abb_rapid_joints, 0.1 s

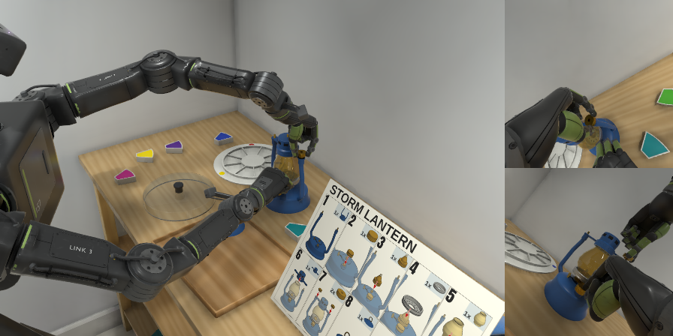R joints 61 -2 -75 55 -160 5 -142, 622 213 68, 44 55 -72, 45 56 70, 0, tips 21 44 81, 17 49 125, 6 44 74, -10 40 66, -22 38 60. L joints 102 21 -100 58 67 -79 75, 679 198 189, 0 0 -100, -82 -57 0, 2, tips 6 -33 124, 25 -57 124, 7 -44 73, -10 -41 65, -22 -40 59. Torso joints 361. Base. Camera 483 -962 870, 5 85 -53, 100 -7 -2
T_ROB_R: MoveAbsJ [61.0,-2.3,-75.2,54.7,-160.3,5.1,-141.7], vmax, fine, tool0;
T_ROB_R: g_MoveTo 0.0;
T_ROB_R: Set_thumb [21.1,43.7,80.6];
T_ROB_R: Set_index [17.0,48.6,124.8];
T_ROB_R: Set_middle [5.8,43.9,74.3];
T_ROB_R: Set_ring [-10.2,40.3,66.2];
T_ROB_R: Set_little [-22.1,38.4,59.8];
T_ROB_L: MoveAbsJ [101.5,20.6,-100.0,58.4,66.9,-79.5,74.6], vmax, fine, tool0;
T_ROB_L: g_MoveTo 2.2;
T_ROB_L: Set_thumb [5.9,-33.4,124.4];
T_ROB_L: Set_index [25.4,-57.3,124.4];
T_ROB_L: Set_middle [6.6,-43.9,73.3];
T_ROB_L: Set_ring [-10.2,-40.7,65.4];
T_ROB_L: Set_little [-21.9,-40.1,59.1];
Set_torso [360.9];
Set_base [0.0,0.0,0.0];

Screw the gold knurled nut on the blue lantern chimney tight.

T_ROB_R: MoveAbsJ [60.6,-2.9,-76.2,52.6,-160.1,4.7,-141.8], vmax, fine, tool0;
T_ROB_R: Set_thumb [21.1,43.9,80.6];
T_ROB_R: Set_index [21.0,31.0,116.7];
T_ROB_R: Set_middle [5.8,43.9,74.2];
T_ROB_R: Set_ring [-10.3,39.5,66.5];
T_ROB_R: Set_little [-21.8,39.1,60.3];
T_ROB_L: MoveAbsJ [101.3,20.6,-100.0,57.8,66.8,-79.2,74.2], vmax, fine, tool0;
T_ROB_L: g_MoveTo 0.0;
T_ROB_L: Set_thumb [0.5,-35.4,123.9];
T_ROB_L: Set_index [30.0,-59.7,125.4];
T_ROB_L: Set_middle [6.5,-44.3,72.7];
T_ROB_L: Set_ring [-10.2,-40.7,65.1];
T_ROB_L: Set_little [-21.7,-40.2,59.1];
